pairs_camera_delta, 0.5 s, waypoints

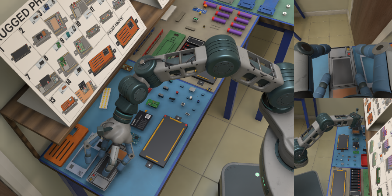R -138 208 1086, -37 89 26, -23 -36 90, 88, tips 0 -50 158, 50 0 157, 0 57 158, -57 0 158. Base. Camera 1061, -8 -58 -81

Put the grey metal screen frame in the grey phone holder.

position x=+7 y=-6 z=-1 grip=-15 thumb thumb_x=+0 thumb_y=+1 thumb_z=+0 middle middle_x=+0 middle_y=-30 middle_z=-7 ring ring_x=+30 ring_y=+0 ring_z=-7 | base forward=+0 left=+0 turn_left=+0.0
